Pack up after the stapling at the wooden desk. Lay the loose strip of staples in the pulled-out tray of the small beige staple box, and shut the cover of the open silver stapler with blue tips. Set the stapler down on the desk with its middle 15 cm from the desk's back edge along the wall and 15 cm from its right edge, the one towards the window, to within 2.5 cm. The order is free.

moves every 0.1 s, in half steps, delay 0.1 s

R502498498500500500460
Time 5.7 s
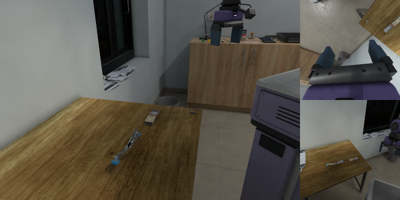C524 R570532444500600500412500453094e623394425

R498506498498496500460
R491518494495490497460
R484534491491484494471
R480550488487476491500
R474558487485470491500
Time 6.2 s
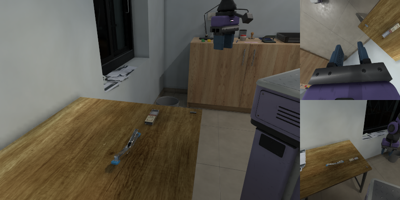C524 R568538443504600495416500445040e618397428

R470562488486470489500
R469562490486470487500
R471562490486470487500
R474562489488470487500
R474562487489470485500
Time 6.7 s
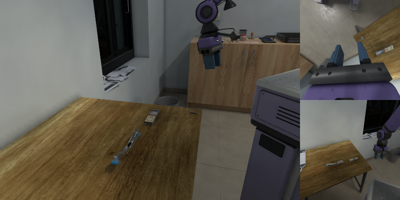C524 R560555440518597485436500424040e599412440

R474562487489468484500
R473562491491470484500
R471560492493470484500
R469560492493470484500
R469560490493470484500
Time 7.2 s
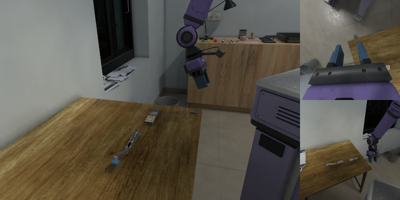C524 R552573438538591484461501408040e581432444

R471558490495472485500
R478546489496478487500
R485532493498484489500
R491518494499490494500
hold
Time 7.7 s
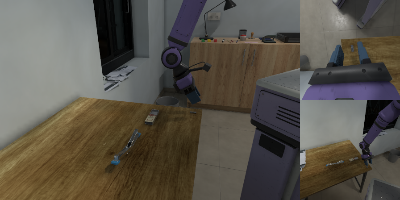C524 R545586436552585490481500402040e568450442

hold
R502498500500500502500
hold
R502502500500500500488
R502514498500502500500
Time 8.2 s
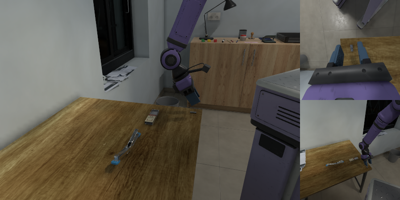C524 R545586435552585490482500402040e568452442

R502528498
R502540500500502500500
R502542500
R502534500502502500500
R502522500
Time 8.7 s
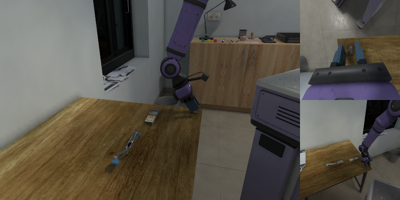C524 R545595435552585489480500402028e565459443

R502510500500500502500
hold
hold
R502498498500500500480
hold
